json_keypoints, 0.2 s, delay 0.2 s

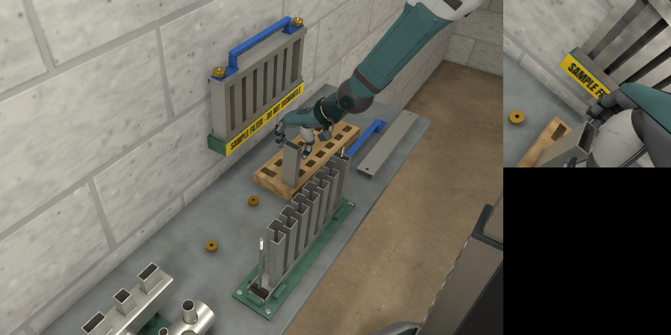R 53 -576 161, 0 -7 -100, -4 -100 7, 50, tips 15 14 124, 21 79 126, 4 80 125. Base. Camera 779 -170 844, -60 -44 -67, -60 80 0
{"arm": {"points": [53.5, -566.9, 281.0, 54.8, -540.5, 158.8, 52.0, -610.5, 163.9], "thumb": [15.0, 14.4, 124.3], "index": [21.0, 79.4, 125.5], "middle": [3.9, 79.8, 125.0]}, "base": [0.0, 0.0, 0.000]}

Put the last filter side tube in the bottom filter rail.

{"arm": {"points": [53.3, -566.5, 281.2, 54.1, -551.9, 159.8, 52.2, -598.5, 163.2], "thumb": [15.0, 26.4, 124.3], "index": [21.0, 67.4, 125.5], "middle": [3.9, 67.8, 125.0]}}
